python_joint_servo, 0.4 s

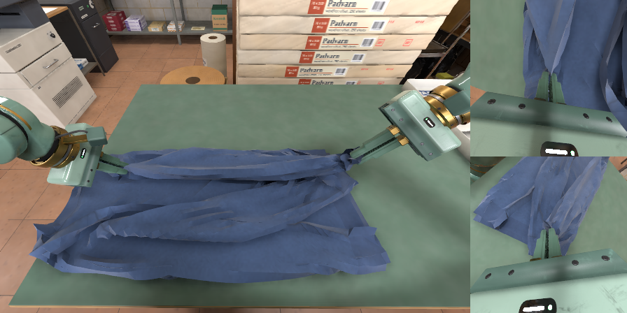R joints 56 60 -23 112 151 -116 -57, 452 -243 934, -10 66 -74, 65 61 46, 3. L joints 74 75 -60 132 99 -82 -18, 477 265 861, 36 -27 -89, -92 6 -39, 4. Torso joints 192. Base. Head 0 50. Camera 212 0 1219, 64 0 -77, 0 -100 0
right.servo_j([0.978, 1.045, -0.393, 1.963, 2.640, -2.026, -0.993])
right.gripper.move(0.003)
left.servo_j([1.295, 1.317, -1.051, 2.305, 1.728, -1.429, -0.311])
left.gripper.move(0.004)
torso.move(0.192)
base.move(0.000, 0.000, 0.000)
head.move(-0.001, 0.873)

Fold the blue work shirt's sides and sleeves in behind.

right.servo_j([0.702, 1.099, -0.227, 2.137, 2.633, -1.985, -1.258])
right.gripper.move(0.001)
left.servo_j([1.295, 1.317, -1.051, 2.306, 1.727, -1.430, -0.311])
left.gripper.move(0.002)
